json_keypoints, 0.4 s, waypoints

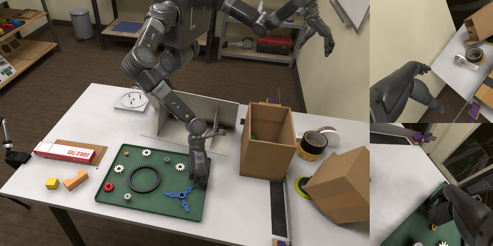R 468 -569 21, 0 0 -100, 67 -74 0, 14, tips 15 26 124, 15 67 125, 6 44 74, -10 40 66, -21 39 60. L 621 83 351, 0 0 -100, -100 0 0, 96, tips 15 12 123, 21 -106 124, 4 -106 125, -13 -107 122, -28 -104 102. Base. Camera 735 -1114 871, -40 62 -67, 83 56 2
{"right": {"points": [468.4, -568.7, 141.5, 456.8, -556.4, 21.5, 479.6, -581.5, 21.5], "thumb": [14.8, 26.3, 124.3], "index": [15.0, 66.8, 125.3], "middle": [6.2, 43.6, 74.0], "ring": [-10.0, 40.1, 66.1], "little": [-21.3, 39.1, 59.6]}, "left": {"points": [621.6, 83.2, 471.0, 563.3, 83.0, 351.1, 679.3, 83.1, 350.8], "thumb": [15.0, 12.0, 123.1], "index": [21.1, -105.7, 124.2], "middle": [4.0, -106.2, 125.3], "ring": [-12.6, -106.9, 121.5], "little": [-28.1, -104.4, 102.2]}, "base": [0.0, 0.0, 0.000]}

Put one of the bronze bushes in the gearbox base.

{"right": {"points": [468.4, -569.0, 140.7, 460.8, -561.1, 20.7, 475.6, -577.5, 20.7], "thumb": [14.9, 34.2, 124.4], "index": [16.2, 57.9, 125.5], "middle": [6.1, 43.4, 73.2], "ring": [-10.0, 40.1, 66.0], "little": [-21.2, 39.3, 59.6]}, "left": {"points": [621.9, 83.2, 470.9, 563.6, 83.0, 351.1, 679.5, 83.1, 350.8]}, "base": [0.0, 0.0, 0.001]}
